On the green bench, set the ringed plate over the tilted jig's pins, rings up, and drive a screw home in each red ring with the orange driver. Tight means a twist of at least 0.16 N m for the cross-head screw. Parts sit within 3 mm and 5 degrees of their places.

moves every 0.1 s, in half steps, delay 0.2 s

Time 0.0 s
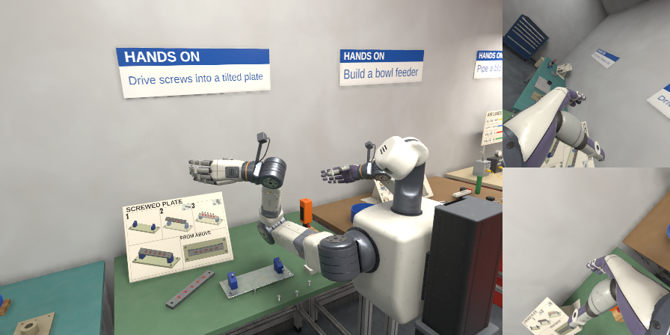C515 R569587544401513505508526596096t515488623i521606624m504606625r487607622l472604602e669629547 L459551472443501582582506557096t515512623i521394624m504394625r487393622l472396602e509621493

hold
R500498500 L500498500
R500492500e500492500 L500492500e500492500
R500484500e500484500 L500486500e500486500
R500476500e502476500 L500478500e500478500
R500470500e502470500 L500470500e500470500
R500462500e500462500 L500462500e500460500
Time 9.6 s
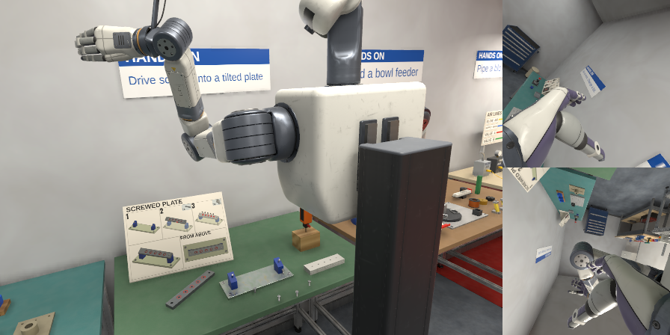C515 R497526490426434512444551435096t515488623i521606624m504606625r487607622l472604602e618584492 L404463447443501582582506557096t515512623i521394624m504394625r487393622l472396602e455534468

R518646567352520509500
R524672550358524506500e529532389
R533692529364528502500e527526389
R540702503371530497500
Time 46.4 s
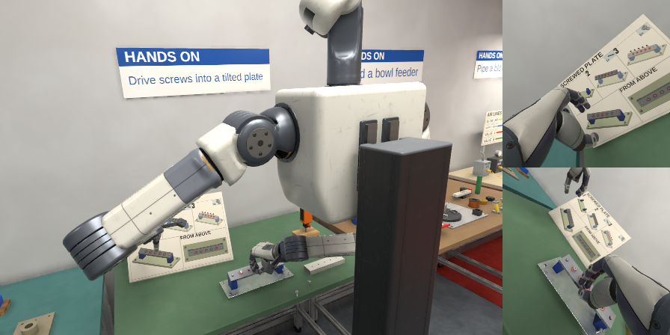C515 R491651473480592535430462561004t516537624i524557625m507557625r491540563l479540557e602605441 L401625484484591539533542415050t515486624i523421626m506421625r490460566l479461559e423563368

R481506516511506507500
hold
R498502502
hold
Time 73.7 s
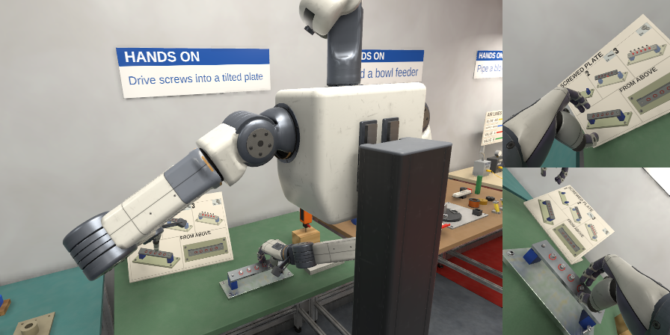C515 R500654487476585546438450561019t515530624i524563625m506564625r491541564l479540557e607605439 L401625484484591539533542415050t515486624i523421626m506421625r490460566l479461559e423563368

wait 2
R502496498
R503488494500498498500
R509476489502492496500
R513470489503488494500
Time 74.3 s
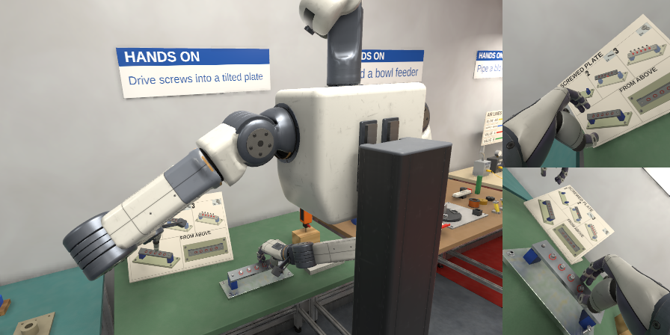C515 R500654487476585546438450561021t515529624i524565625m506565625r491541566l479539559e607605439 L401625484484591539533542415050t515486624i523421626m506421625r490460566l479461559e423563368

R515472493503486494500
R512480495503486494500
R506488497
R502496500
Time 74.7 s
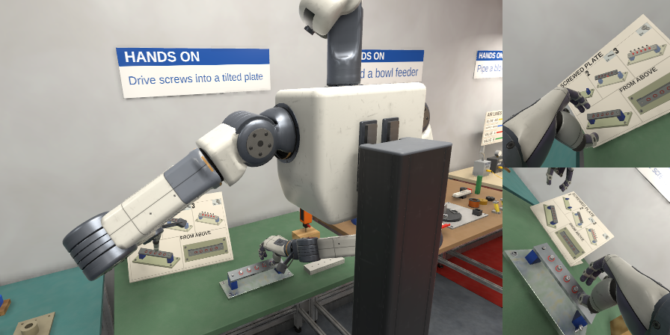C515 R502649485476586546433451556021t515529624i524565625m506565625r491541566l479539559e612604440 L401625484484591539533542416050t515486624i523421626m506421625r490460566l479461559e423563368

hold
hold
Rt500499501i500502501m500499500
Rt500490502i499512502m500493496
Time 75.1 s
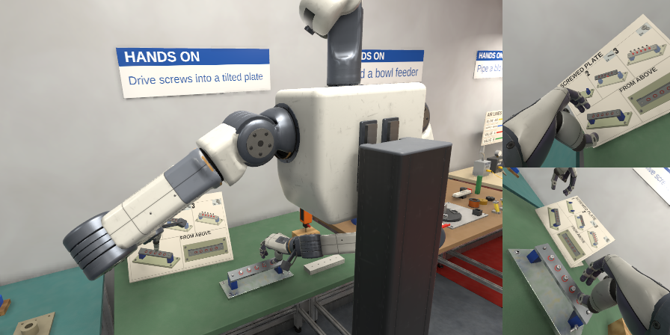C515 R503648485476586546430452552021t515529624i524565625m506565625r491541566l479539559e614604441 L401625484484591539533542415050t515486624i523421626m506421625r490460566l479461559e423563368

Rt500476502i497527502m499480476
Rt500466499i496534498m500479459
Rt500469497i493528496m500488461
Ri494515496m501500476
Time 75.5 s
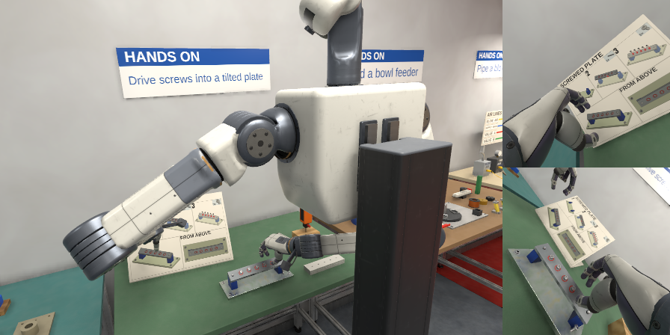C515 R503648485476586546430452552032t515519626i523578628m506555617r491541566l479539559e614604441 L401625484484591539533542415050t515486624i523421626m506421625r490460566l479461559e423563368

Rm501501489
hold
hold
Rm500500499
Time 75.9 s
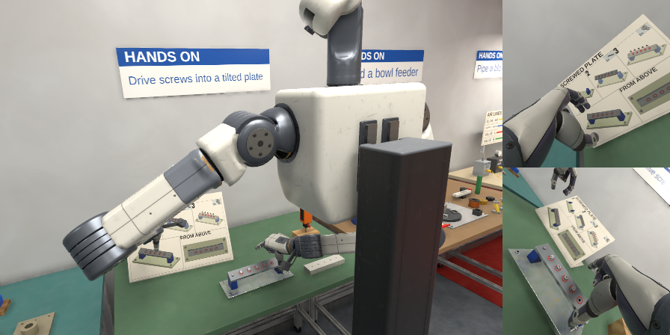C515 R503648485476586546430452552071t515489623i515605624m506544577r491541566l479539559e614604441 L401625484484591539533542415050t515486624i523421626m506421625r490460566l479461559e423563368

R500500500500498500500t500516502i500489502
R502500500502494498500
R502500500503490494500t500514501i500485501
R504500500503482492500t500509500i500489500
R506500499505476490500t500509499i500490499
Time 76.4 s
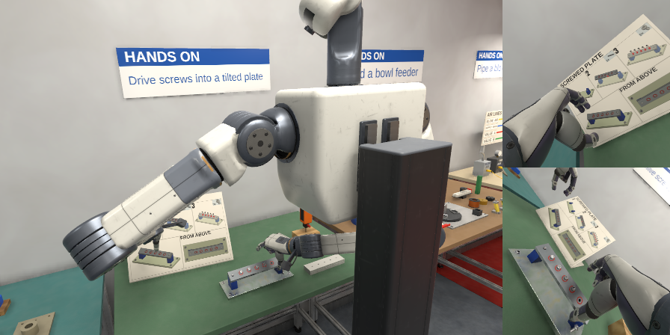C515 R503648485475585546429452551055t515500625i515596626m506544575r491541566l479539559e614603442 L401625484484591539533542415050t515486624i523421626m506421625r490460566l479461559e423563368

R512500501507470487500t500510500i500489500
R514502501509468485500t500510500i500488500
R516504503509466485500t500510500i500488500e531478576
R518504502507466485500t500508500i500488500
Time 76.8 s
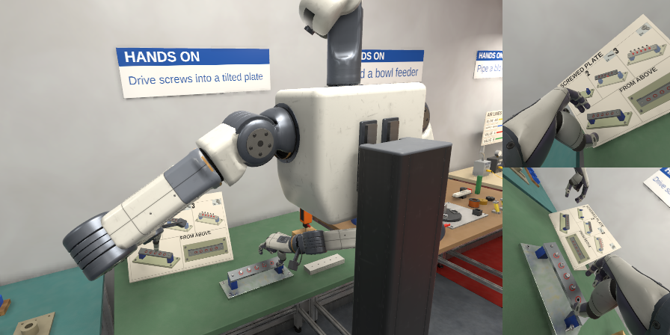C515 R504648485475586545419456538036t515512625i515583625m506544575r491541566l479539559e618602449 L401625484484591539533542415050t515486624i523421626m506421625r490460566l479461559e423563368

R522506504507466485500t500509500i500489500
R522506502507466483500t501510500i500495500
R524508502509466483500t500505500i500496500
R524510504509466485500t500501500
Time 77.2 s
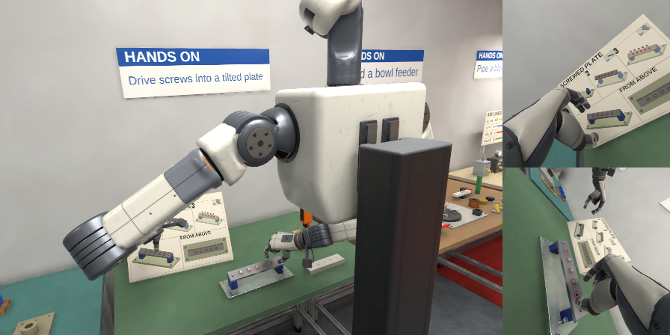C515 R508649485473586544408463515018t515522625i515568626m506544575r491541566l479539559e624597464 L401625484484591539533542415050t515486624i523421626m506421625r490460566l479461559e423563368

R524510504507468485500t500505498i501492498m500500499r499500499
R522510504507468485500t500501500i500499500m499500500r499499500
R522510504509466485500t500502500m499500500
R523514506509466485500m500500501
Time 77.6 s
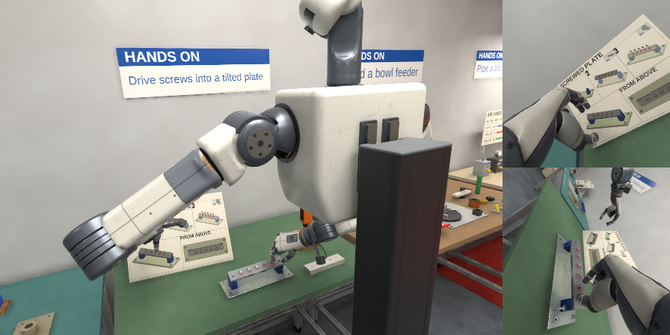C515 R513650485472586543404473492010t515528625i516563625m506544574r490541566l479539559e628590477 L401625484484591539533542415050t515486624i523421626m506421625r490460566l479461559e423563368

R521514506507466483500
R519516508507470485500
R515516509505474488500
R513518507503480490500m500500499
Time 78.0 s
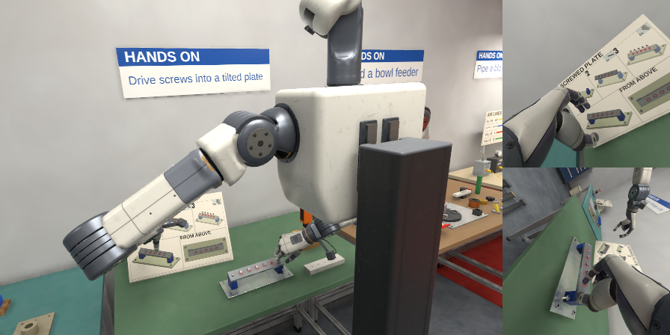C515 R517653486471586542406484468008t515530625i516563626m506544575r490540566l478539559e627582490 L401625484484591539533542415050t515486624i523421626m506421625r490460566l479461559e423563368

R507514507501488494500
R504512504502494496500
hold
hold
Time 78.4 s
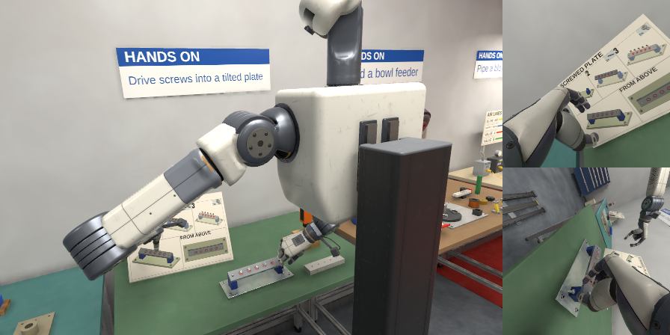C515 R520656488472587540411492455008t515530625i516563626m506544574r490540566l478539559e624576498 L401625484484591539533542415050t515486624i523421626m506421625r490460566l479461559e423563368

hold
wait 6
R498504502500498500500
R496508504502496500500
R493516509504496498500
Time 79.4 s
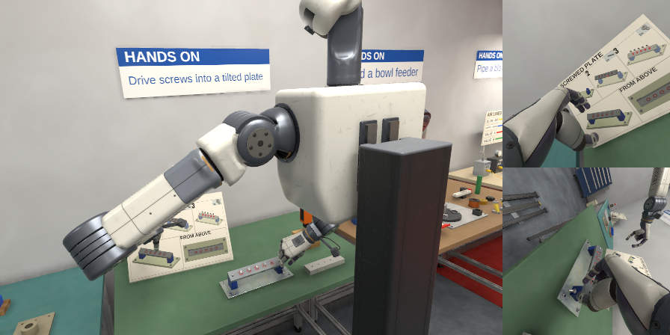C515 R520657488472587540411493454008t515530625i516563626m506544574r490540566l478539559e624576499 L401625484484591539533542415050t515486624i523421626m506421625r490460566l479461559e423563368

R493522511504496496500
R491526513504496496500
R491524511502496496500
R493520511
